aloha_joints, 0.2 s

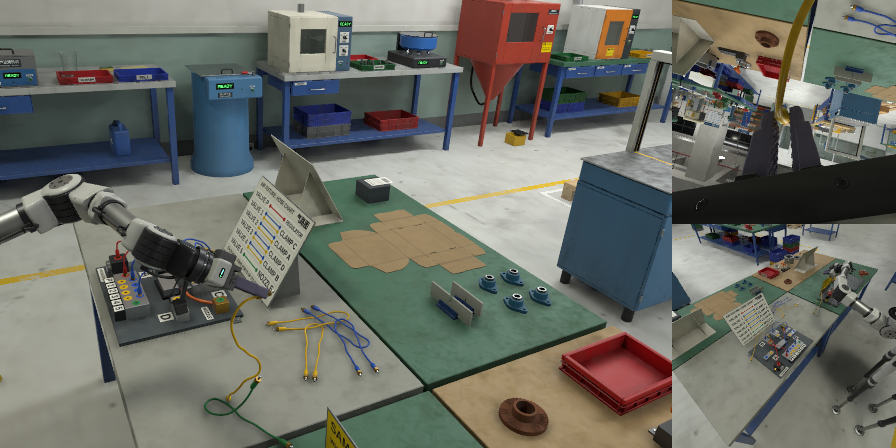R joints -18 108 89 87 -53 -70 75, 919 -275 385, 85 -8 -52, -18 89 -43, 12. Torso joints 684. Base. Camera 681 -1235 1003, 34 84 -43, 93 -35 5
[-0.307, 1.891, 1.553, 1.525, -0.919, -1.220, 1.310, 0.11, 0.684, 0.000, 0.000, 0.000]

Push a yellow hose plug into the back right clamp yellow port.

[-0.308, 1.899, 1.512, 1.500, -0.906, -1.279, 1.193, 0.00, 0.684, 0.000, 0.000, 0.000]
